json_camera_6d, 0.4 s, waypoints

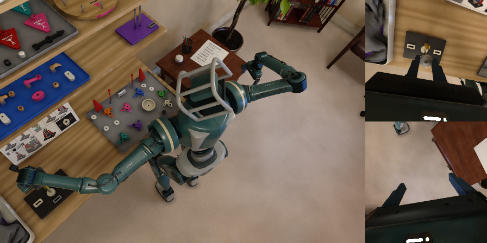R 417 -270 1714, -15 45 88, -40 -84 36, 110. L -665 279 1235, -29 31 91, 66 -62 42, 30. Base. Camera 1553, 15 -45 -88
{"right": {"position": [0.417, -0.270, 1.714], "rotation": [-0.906, 0.297, -0.302, -0.398, -0.842, 0.364], "gripper": 0.110}, "left": {"position": [-0.665, 0.279, 1.235], "rotation": [-0.693, -0.720, 0.021, 0.659, -0.622, 0.424], "gripper": 0.030}, "base": [0.000, 0.000, 0.000]}

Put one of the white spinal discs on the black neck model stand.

{"right": {"position": [0.417, -0.269, 1.714], "rotation": [-0.906, 0.297, -0.302, -0.398, -0.842, 0.364], "gripper": 0.110}, "left": {"position": [-0.668, 0.279, 1.241], "rotation": [-0.690, -0.723, 0.015, 0.658, -0.619, 0.428], "gripper": 0.000}, "base": [0.000, 0.000, 0.000]}
